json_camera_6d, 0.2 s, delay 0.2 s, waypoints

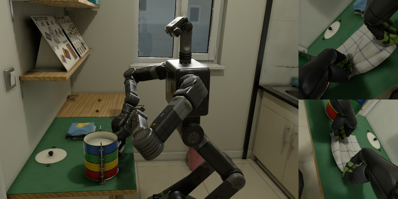R -163 214 1471, -3 95 31, -64 22 -74, 0, tips 15 39 123, 19 51 125, 5 46 125, -12 47 122, -28 49 109. L -162 271 1344, -2 95 31, 100 2 0, 0, tips 18 -51 120, 22 -61 125, 4 -51 124, -13 -53 122, -28 -55 109. Base. Camera 700, 3 -95 -31
{"right": {"position": [-0.163, 0.214, 1.471], "rotation": [0.769, 0.223, -0.599, -0.638, 0.222, -0.737], "gripper": 0.000, "thumb": [0.015, 0.039, 0.123], "index": [0.019, 0.051, 0.125], "middle": [0.005, 0.046, 0.125], "ring": [-0.012, 0.047, 0.122], "little": [-0.028, 0.049, 0.109]}, "left": {"position": [-0.162, 0.271, 1.344], "rotation": [0.006, -0.315, 0.949, 1.000, 0.021, 0.001], "gripper": 0.000, "thumb": [0.018, -0.051, 0.120], "index": [0.022, -0.061, 0.125], "middle": [0.004, -0.051, 0.124], "ring": [-0.013, -0.053, 0.122], "little": [-0.028, -0.055, 0.109]}, "base": [0.000, 0.000, 0.000]}

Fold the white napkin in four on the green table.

{"right": {"position": [-0.162, 0.215, 1.471], "rotation": [0.770, 0.222, -0.599, -0.638, 0.227, -0.736], "gripper": 0.000, "thumb": [0.018, 0.061, 0.114], "index": [0.020, 0.039, 0.119], "middle": [0.005, 0.040, 0.121], "ring": [-0.012, 0.047, 0.122], "little": [-0.028, 0.049, 0.109]}, "left": {"position": [-0.164, 0.262, 1.341], "rotation": [0.007, -0.309, 0.951, 1.000, 0.014, -0.003], "gripper": 0.000, "thumb": [0.019, -0.070, 0.108], "index": [0.020, -0.045, 0.118], "middle": [0.005, -0.043, 0.121], "ring": [-0.013, -0.052, 0.122], "little": [-0.027, -0.054, 0.109]}, "base": [0.000, 0.000, 0.000]}
